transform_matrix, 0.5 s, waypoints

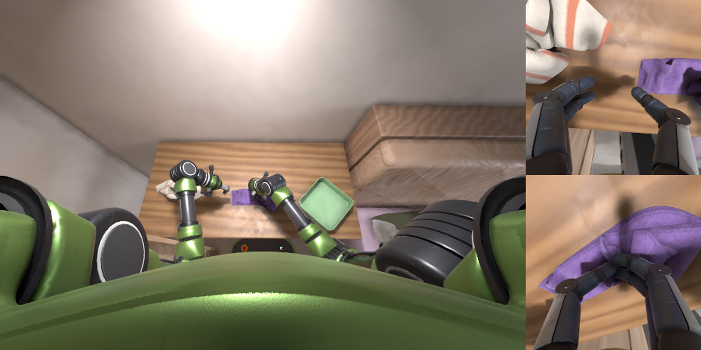R 378 23 803, 0 0 -100, -44 -90 0, 0, tips 0 -5 140, 12 7 144, -12 7 144. L 373 216 864, 0 0 -100, 0 -100 0, 51, tips 0 35 146, 12 -34 146, -12 -33 146. Base. Head 0 66. Camera 91 1 1696, 41 0 -91, 0 -100 0
right matrix: 0.897 -0.442 0.000 0.378 -0.442 -0.897 0.000 0.023 0.000 0.000 -1.000 0.803; gripper: 0.000; thumb: 0.000 -0.005 0.140; index: 0.012 0.007 0.144; middle: -0.012 0.007 0.144
left matrix: 1.000 0.001 0.005 0.373 0.001 -1.000 0.004 0.216 0.005 -0.004 -1.000 0.864; gripper: 0.051; thumb: 0.000 0.035 0.146; index: 0.012 -0.034 0.146; middle: -0.012 -0.033 0.146
base: 0.000 0.000 0.000
head: 0.000 1.152

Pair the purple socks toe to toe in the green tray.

right matrix: 0.897 -0.442 0.000 0.377 -0.442 -0.897 0.000 0.020 0.000 0.000 -1.000 0.810; thumb: 0.000 0.007 0.134; index: 0.012 -0.003 0.139; middle: -0.012 -0.004 0.139
left matrix: 1.000 0.001 0.005 0.373 0.001 -1.000 0.005 0.215 0.005 -0.005 -1.000 0.864; index: 0.012 -0.033 0.146
head: 0.001 1.151
